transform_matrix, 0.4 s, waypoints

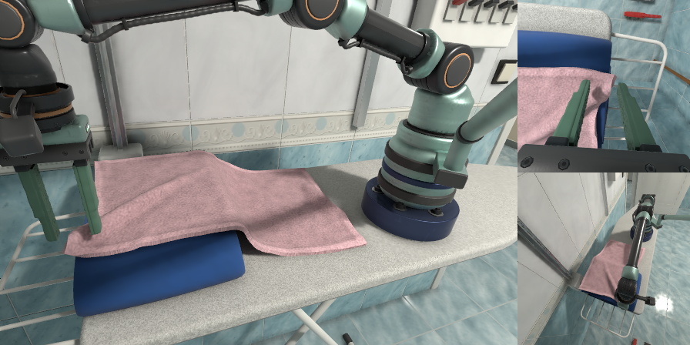R 398 430 993, 0 -1 -100, 71 70 -1, 36. Camera 69 610 1244, 36 -81 -47, -90 -43 5
matrix: -0.701 0.713 -0.005 0.398 0.713 0.701 -0.005 0.430 0.000 -0.007 -1.000 0.993; gripper: 0.036

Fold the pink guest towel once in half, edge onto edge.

matrix: -0.701 0.713 -0.003 0.399 0.713 0.701 -0.003 0.432 0.000 -0.005 -1.000 0.966
